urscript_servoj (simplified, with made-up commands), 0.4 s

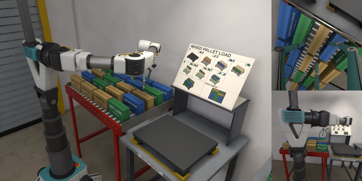R joints 89 65 -91 91 -85 78 35, 554 -309 1011, 11 16 -98, -98 18 -8, 104, tips 0 -58 200, 51 29 200, -51 29 200. Torso joints 424. Base. Camera -514 -1198 1674, 67 59 -46, 66 -75 0
servoj([1.5599, 1.1311, -1.5950, 1.5868, -1.4871, 1.3595, 0.6136])
rq_move(103)
set_thumb([0.000, -0.058, 0.200])
set_index([0.051, 0.029, 0.200])
set_middle([-0.051, 0.029, 0.200])
set_torso([0.424])
set_base([0.000, 0.000, 0.0000])

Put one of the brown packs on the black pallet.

servoj([1.5238, 1.1257, -1.6044, 1.5794, -1.5068, 1.3159, 0.6004])
rq_move(104)
set_index([0.050, 0.030, 0.200])
set_middle([-0.050, 0.030, 0.200])
